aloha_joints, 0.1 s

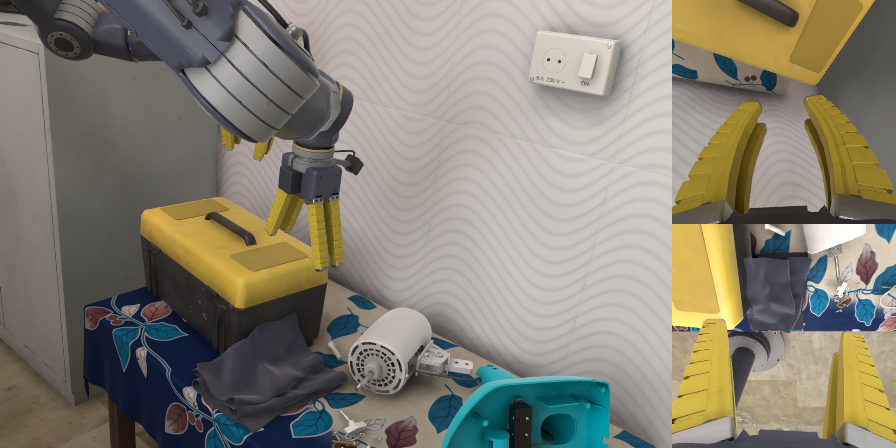R joints 40 36 -68 88 81 -91 73, 529 -229 266, -1 6 -100, 3 -100 -6, 110. L joints 40 11 -50 75 64 -126 119, 631 147 325, 11 27 -96, -57 80 16, 47. Camera -18 -1025 695, 57 74 -37, 81 -58 8
[0.695, 0.197, -0.867, 1.302, 1.123, -2.193, 2.072, 0.42, 0.698, 0.631, -1.193, 1.543, 1.410, -1.586, 1.271, 1.00]

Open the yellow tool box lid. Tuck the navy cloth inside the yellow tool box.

[0.625, 0.232, -0.690, 1.305, 1.284, -2.089, 2.140, 0.42, 0.611, 0.606, -1.181, 1.445, 1.299, -1.437, 1.184, 1.00]
